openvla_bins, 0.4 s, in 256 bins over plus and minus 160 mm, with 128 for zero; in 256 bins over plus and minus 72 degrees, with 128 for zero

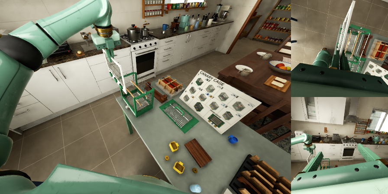R 261 -272 165, -44 -60 67, 84 -54 7, 110. L -182 -202 515, -8 59 81, 81 -43 39, 5. Base. Head 10 47. Camera 696, 0 -69 -73

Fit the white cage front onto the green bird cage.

128 128 128 128 128 128 255 154 132 161 128 129 129 1 128 128 128 128 128
